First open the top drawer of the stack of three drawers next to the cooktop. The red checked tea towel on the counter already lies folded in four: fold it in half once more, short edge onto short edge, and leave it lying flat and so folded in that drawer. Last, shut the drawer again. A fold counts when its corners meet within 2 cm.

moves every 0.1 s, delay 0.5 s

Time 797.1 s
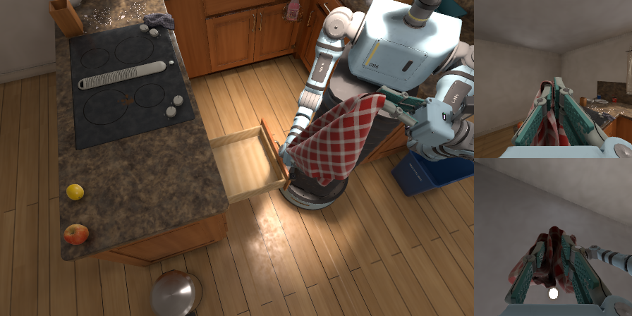C564 R554689332508424436599515495030e575716422 L571603332408474529530501595003e641668345

R499487497497501500500
R500488498
R500488498498500500500
R500490498
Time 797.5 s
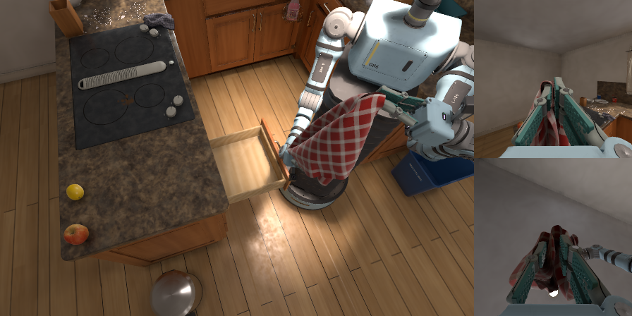C564 R554685331508422438599514494024e575715420 L571603332408474529530501595003e641668345

R501491499498501500500
R501491499
R500490499
R500491499499500500500
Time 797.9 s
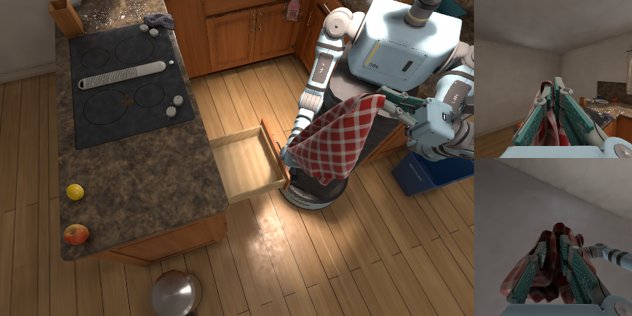C564 R554680330507419441599514493024e575714417 L571604332408474529530501595003e641668345

R500491500
R500491500498500500500
R500491499
R500492499499501500500
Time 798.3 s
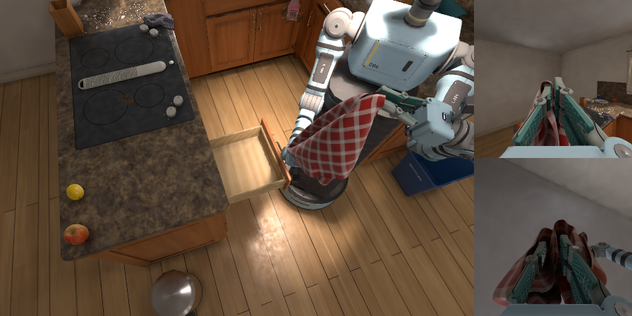C564 R554675329507418443599514492024e575713416 L571603332408474529530501595003e641668345

R500492499499501501500
R500494500
hold
hold
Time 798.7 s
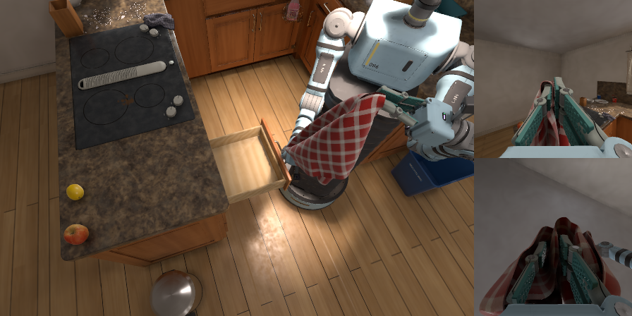C564 R554671329507417445599514491024e575713415 L571603332408474529530501595003e641668345

hold
hold
R501500500500500500490
R501500500500500500490
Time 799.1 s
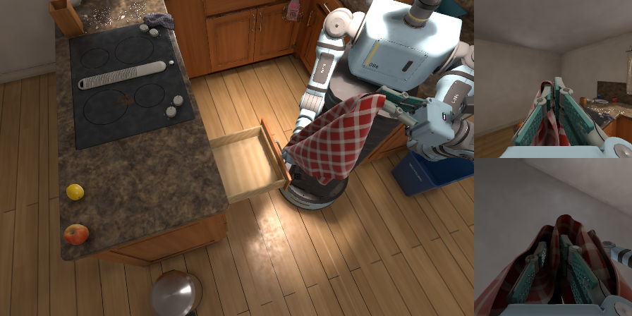C564 R554668328507416446598515490024e575712414 L571603332408474529530501595003e641668345

R500500500500500500490
R500500500500500500492
R500500501500500500493
hold
R500499500500500500495
hold
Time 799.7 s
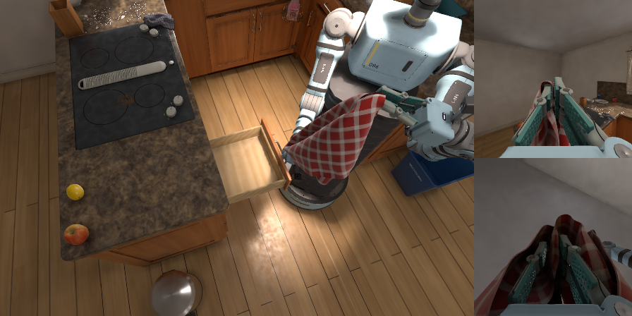C564 R554668328507416446598515490015e575712414 L571603332408474529530501595003e641668345

R501500500
hold
hold
hold
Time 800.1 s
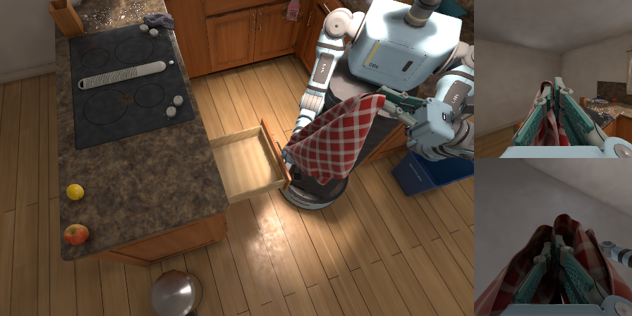C564 R554668328507416446598515490005e575712414 L571603332408474529530501595003e641668345

hold
hold
hold
hold
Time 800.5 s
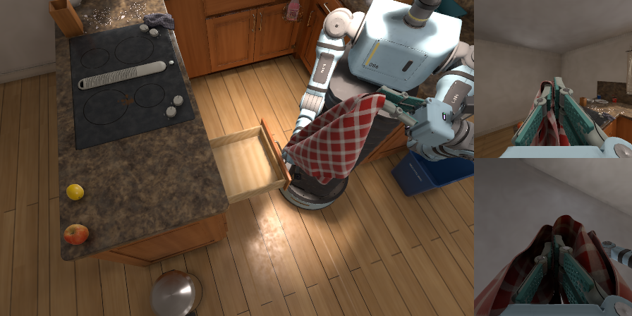C564 R554668328507416446598515490002e575712414 L571603332408474529530501595003e641668345

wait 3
R499499497500499500500 L503500505500502500500
R499498494501498500500 L506501510500503500500
R498498493502497501500 L508502511500504500500
R498498493503497501500 L509502511500505500500
R498498493503498501500 L509503511500505500500
R497498493502498501500 L508503510500504500500
R497498494502497501500 L508504509500504501500
R497499494503497501500 L509505508500505501500
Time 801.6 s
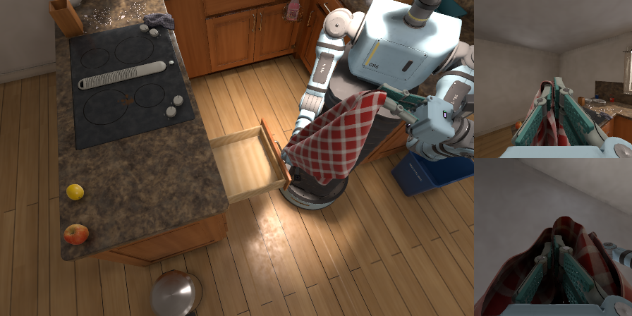C564 R553668326508417445599515493002e574711413 L572604334408474531532501595003e641669345

R496499494503497501500 L510506506499505500500
R495499495503497501500 L510507504499504499500
R494500497503498503500 L511510502499502499500
R494501499503499505500 L511512501499500498500
